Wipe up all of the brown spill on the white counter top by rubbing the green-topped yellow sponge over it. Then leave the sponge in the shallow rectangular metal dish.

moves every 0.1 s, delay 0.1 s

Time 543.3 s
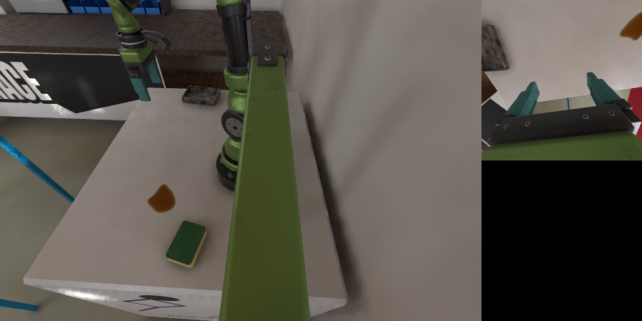C549 R432584398500600500494500400094e495501361

hold
R501501496500499500500
R503502489500496500500
R507505477500492500500
R511507464500487500500
R514509455500484500500
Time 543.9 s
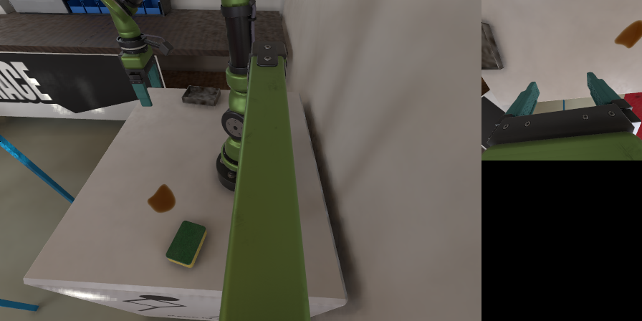C549 R434586389500600500505500400094e500500358

R516509452500483500500
R516510451500482500500
R516510451500482500500
R516510451499482499500
R516509451499483499500
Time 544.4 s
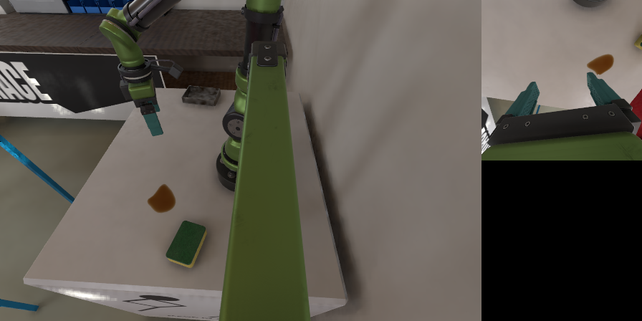C549 R443591363500600500538501407094e513501352

R517509451499483500500
R517510451499483500500
R517510451500482500500
R517510451500482500500
R517510451499483500500
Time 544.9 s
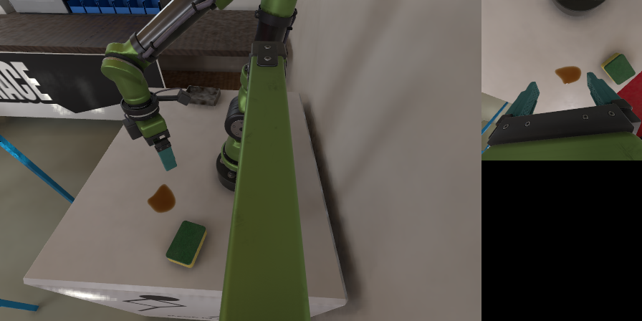C549 R452597336499600501566501425094e518502352

R518511451499483499500
R518512452499482499500
R517513452499482500500
R517516453499483500500
R517519455499483500500
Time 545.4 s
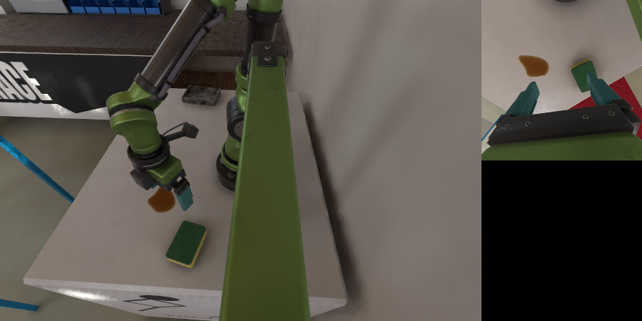C549 R462604311500600501586501450094e508501353

R514522462499485500500
R510523473499488499500
R505520483499491499500
R502515492499494500500
R500509498499497500500
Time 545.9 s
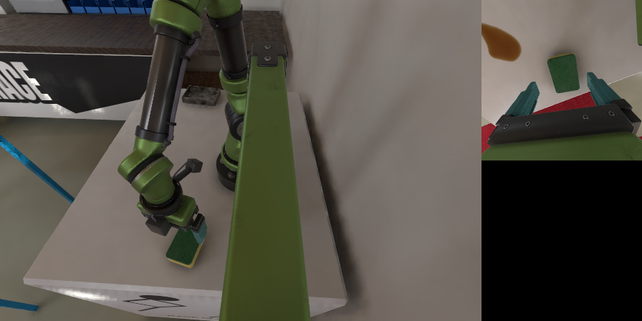C549 R466615298500600501595500469094e489502348

hold
hold
R500501499
R500509498
R501518498
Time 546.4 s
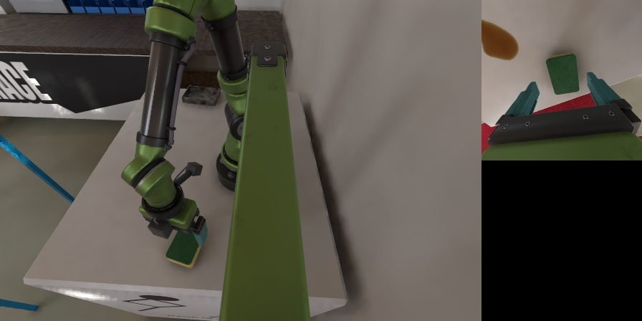C549 R466617298500600500595500469094e486503347

R502525498
R501528498
R501523499
R501514500
R500506500
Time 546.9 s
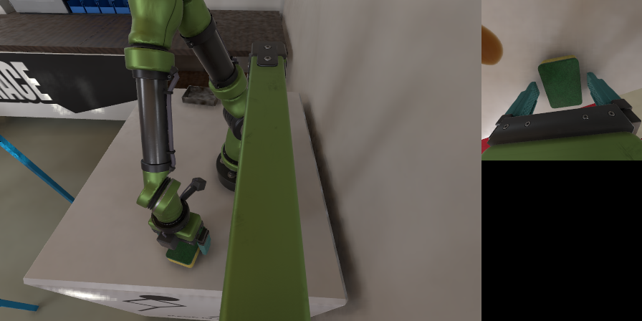C549 R467629297500600500595500469094e475507340

hold
hold
R500500500500500500460
R500500500500500500460
R500500500500500500460
